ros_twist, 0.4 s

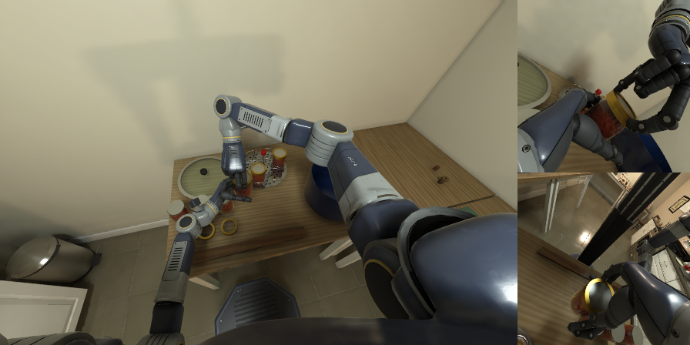R 472 -41 248, 0 0 -100, -99 11 0, 63, tips 15 7 125, 24 85 125, 6 84 125, -10 43 56, -22 42 51. L 472 -52 187, 0 -100 -7, -100 0 0, 96, tips 15 12 123, 21 -105 124, 4 -106 125, -13 -107 121, -28 -103 103. Base. Camera 108 -18 743, 60 -14 -79, -23 -97 0

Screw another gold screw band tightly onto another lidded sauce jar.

right_twist: {linear: {x: 0.000, y: 0.000, z: 0.000}, angular: {x: 0.00, y: 0.00, z: 0.00}}
right_gripper: {position: 0.048}
right_thumb: {thumb_x: 0.000, thumb_y: 0.000, thumb_z: 0.000}
right_index: {index_x: 0.000, index_y: 0.000, index_z: 0.000}
right_middle: {middle_x: 0.000, middle_y: 0.000, middle_z: 0.000}
right_ring: {ring_x: 0.000, ring_y: 0.000, ring_z: 0.000}
right_little: {little_x: 0.000, little_y: 0.000, little_z: 0.000}
left_twist: {linear: {x: -0.001, y: -0.024, z: 0.000}, angular: {x: 0.00, y: 0.00, z: 0.00}}
left_gripper: {position: 0.096}
left_thumb: {thumb_x: 0.000, thumb_y: 0.000, thumb_z: 0.000}
left_index: {index_x: 0.000, index_y: 0.000, index_z: 0.000}
left_middle: {middle_x: 0.000, middle_y: 0.000, middle_z: 0.000}
left_ring: {ring_x: 0.000, ring_y: 0.000, ring_z: 0.000}
left_little: {little_x: 0.000, little_y: 0.000, little_z: 0.000}
cmd_vel: {linear: {x: 0.000, y: 0.000}, angular: {z: 0.000}}
